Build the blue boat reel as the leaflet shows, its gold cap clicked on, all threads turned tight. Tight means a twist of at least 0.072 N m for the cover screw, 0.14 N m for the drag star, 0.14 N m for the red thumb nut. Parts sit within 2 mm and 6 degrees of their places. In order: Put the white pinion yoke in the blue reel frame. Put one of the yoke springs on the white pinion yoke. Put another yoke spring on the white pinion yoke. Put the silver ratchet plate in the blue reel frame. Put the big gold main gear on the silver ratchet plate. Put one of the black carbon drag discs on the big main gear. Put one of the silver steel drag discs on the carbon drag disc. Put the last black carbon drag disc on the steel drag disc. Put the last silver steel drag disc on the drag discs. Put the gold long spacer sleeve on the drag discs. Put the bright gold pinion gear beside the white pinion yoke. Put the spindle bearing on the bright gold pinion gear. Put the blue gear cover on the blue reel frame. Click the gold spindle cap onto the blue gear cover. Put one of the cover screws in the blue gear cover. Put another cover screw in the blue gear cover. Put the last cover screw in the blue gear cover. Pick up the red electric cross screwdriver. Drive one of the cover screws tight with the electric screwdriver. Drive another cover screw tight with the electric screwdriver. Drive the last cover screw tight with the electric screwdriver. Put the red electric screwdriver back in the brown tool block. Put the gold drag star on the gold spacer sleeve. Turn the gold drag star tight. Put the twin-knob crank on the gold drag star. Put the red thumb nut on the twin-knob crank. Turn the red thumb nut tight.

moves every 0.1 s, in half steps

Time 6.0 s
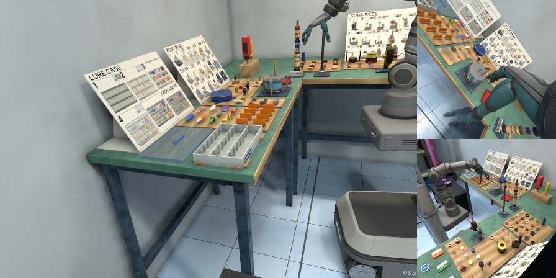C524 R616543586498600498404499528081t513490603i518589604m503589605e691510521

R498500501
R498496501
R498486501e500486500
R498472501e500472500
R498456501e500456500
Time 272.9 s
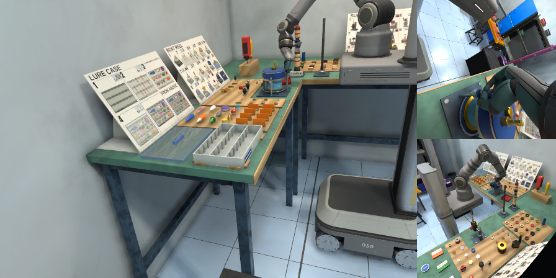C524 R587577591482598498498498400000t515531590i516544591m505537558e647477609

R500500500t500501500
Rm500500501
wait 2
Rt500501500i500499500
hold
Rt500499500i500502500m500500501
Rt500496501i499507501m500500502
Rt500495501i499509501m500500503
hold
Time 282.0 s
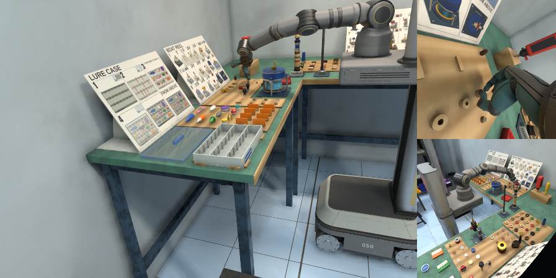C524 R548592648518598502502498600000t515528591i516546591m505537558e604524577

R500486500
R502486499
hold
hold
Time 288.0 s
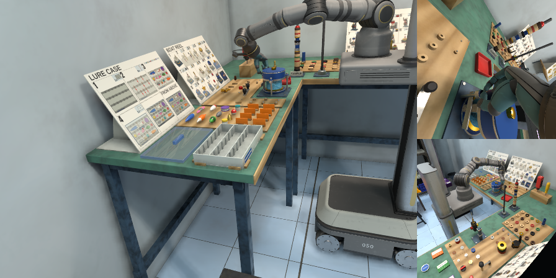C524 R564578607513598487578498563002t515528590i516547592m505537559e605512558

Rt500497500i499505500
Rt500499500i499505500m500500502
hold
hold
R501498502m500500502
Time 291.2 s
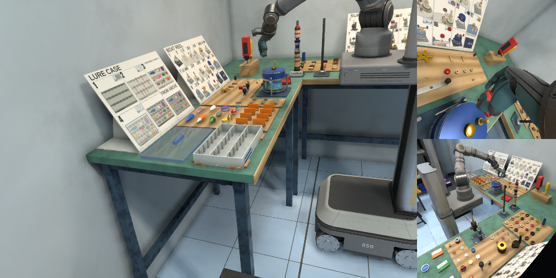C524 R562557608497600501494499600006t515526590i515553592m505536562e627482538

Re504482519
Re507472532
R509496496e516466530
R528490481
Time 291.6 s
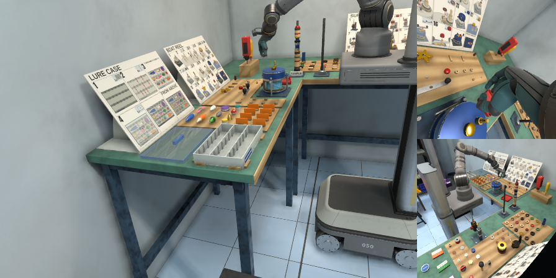C524 R563557608497600501494499600006t515526590i515553592m505536562e628479541

R551480465
R576472448
R593468437
R604466429
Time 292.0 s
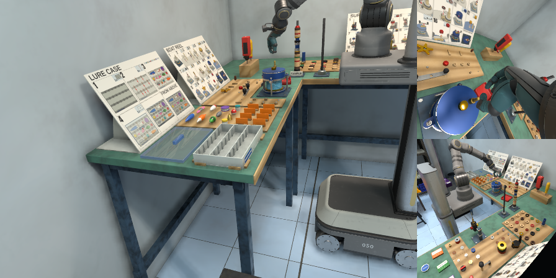C524 R574553600496600501494499600006t515526590i515553592m505536562e639472539

R607468427
R607470430
R597474436
R584478445e604482507
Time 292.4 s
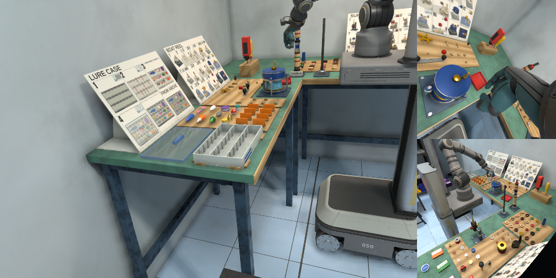C524 R590548588496600501494499600006t515526590i515553592m505536562e658466537

R562482460e580488511
R537488477
R519494492
hold
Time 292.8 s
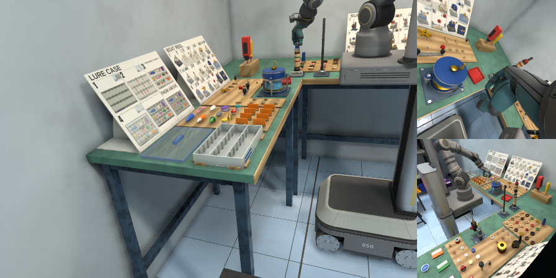C524 R596546584497600501494499600006t515526590i515553592m505536562e668464538

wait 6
R499500503
hold
hold
hold
Re498492518
hold
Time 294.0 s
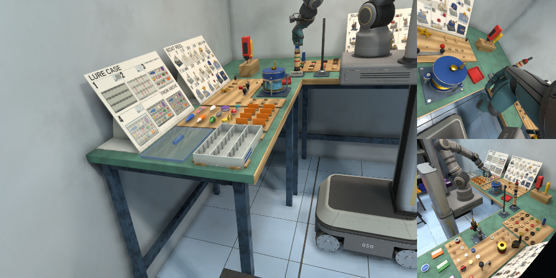C524 R596546584497600501494499600006t515526590i515553592m505536562e668464539

hold
hold
hold
hold
B504500500
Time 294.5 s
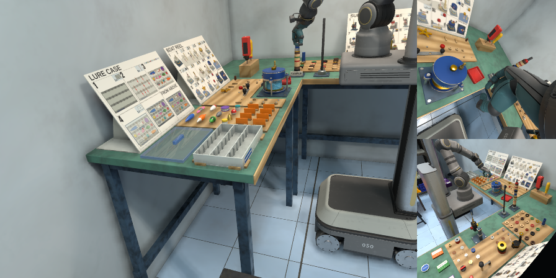C524 R596546584497600501494499600006t515526590i515553592m505536562e668463541

B516499500
B532499500
B545499500
B551498500
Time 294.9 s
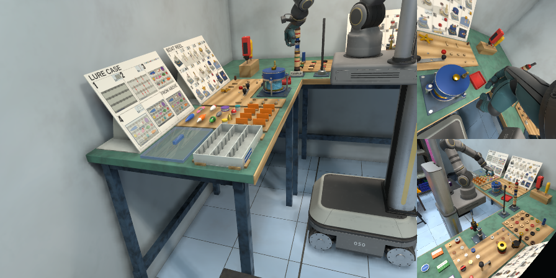C524 R586546589497600501494499600006t515526590i515553592m505536562e658463546

B548498500
B538499500
R503498501 B521500500
hold
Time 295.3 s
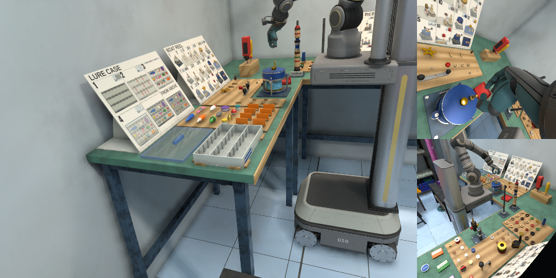C524 R571547596498600501494499600006t515526590i515553592m505536562e644463552

hold
hold
hold
hold
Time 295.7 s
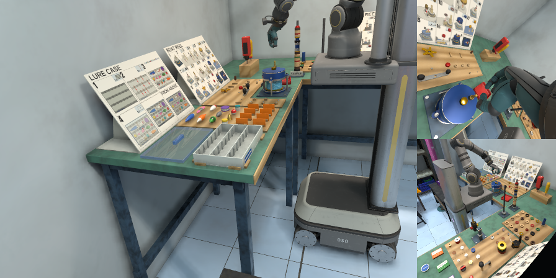C524 R572546596497600501494499600006t515526590i515553592m505536562e644463552

hold
R499496503
R499480503
R498464501
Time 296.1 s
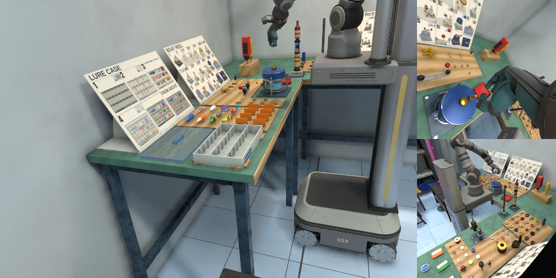C524 R571545596497600501494499600006t515526590i515553592m505536562e644463552

R500464500
hold
hold
R499496503
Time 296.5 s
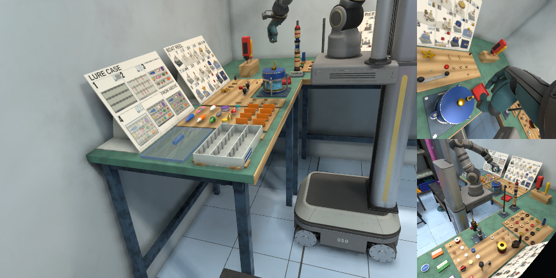C524 R572541596497600501494499600006t515526590i515553592m505536562e647464552

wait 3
R499502503
R502504506501500497500
R506510508502498492500
R509516513504498485500
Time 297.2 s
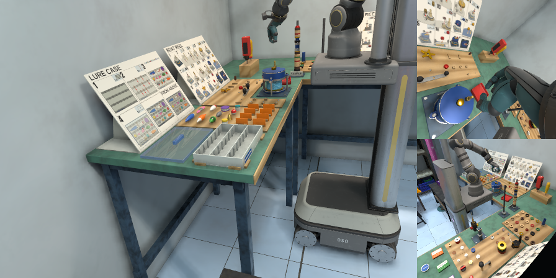C524 R572542596498600501494499600006t515526590i515553592m505536562e646463552

R513522515506496481500
R515528519508496476500
R519532521508494473500
R521534524507494468500
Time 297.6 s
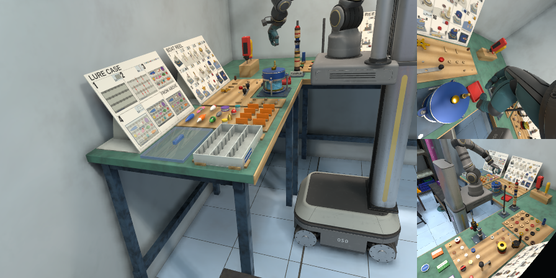C524 R574546599510599505491496600006t515526590i515553592m505536562e641463553

R523534523506492467500e455496523
R526534524505490465500e454494529
R525532522504486463500e455494538
R522526521502484464500e459492543
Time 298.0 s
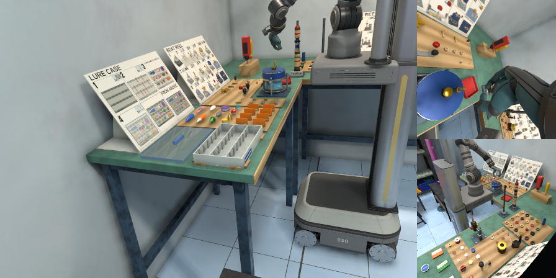C524 R578551602528596509485495599006t515526590i515553592m505536562e634462557

R518520519501482466500e463492549
R511512517500482471500e471492554
R503506512499482477500e480492555
R495502503494484485500e488492557
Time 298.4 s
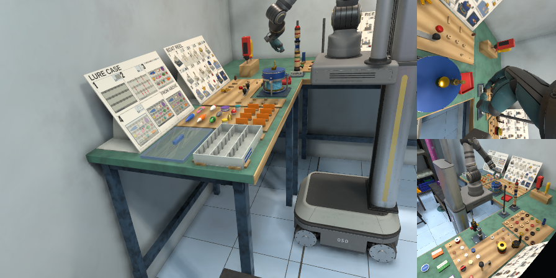C524 R581554605543589513475497597006t515526590i515553592m505536562e629461565

R490500492492490496500e498492554
R486498483487496506500e509492552
R483494475485504517500e518490548
R480488475485508525500e525490541
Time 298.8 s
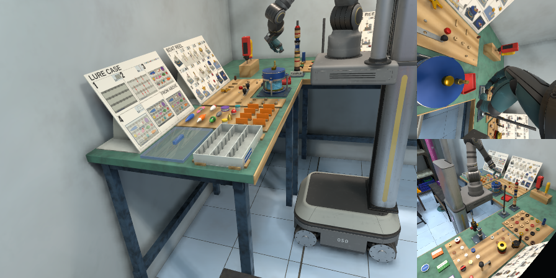C524 R579554602542590510472502596006t515526590i515553592m505536562e629460573

R479480476486512529500e533490533
R478472479489512530500
R479466483491512530500
R479464487496512529500
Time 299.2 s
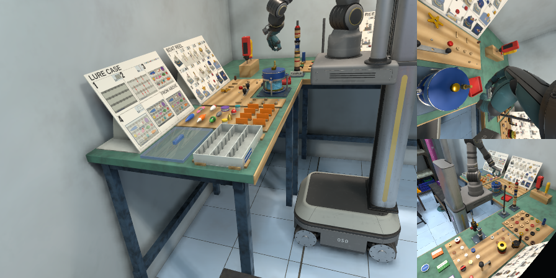C524 R576550599528596502477505597006t515526590i515553592m505536562e635458577

R482464491499514530500e540496502
R484466491500514529500e539498493
R487468495500516529500e536498485
R489472495501516526500e534498482
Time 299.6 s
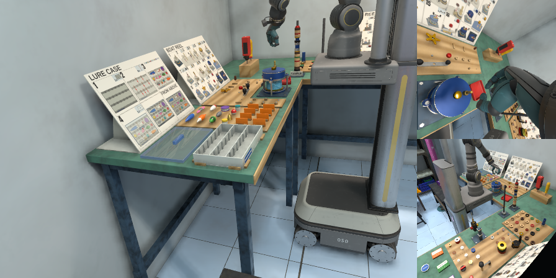C524 R573545597513599500484502599006t515526590i515553592m505536562e641458577

R492478496501514523500e528500481
R493482497502512521500e521500481
R494486499501512516500e518500483
R496490501502510513500e511500485
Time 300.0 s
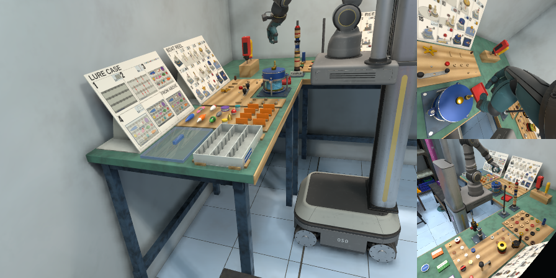C524 R572542596501600500491500600006t515526590i515553592m505536562e644458575

R498494501
R498496501501504504500
hold
hold
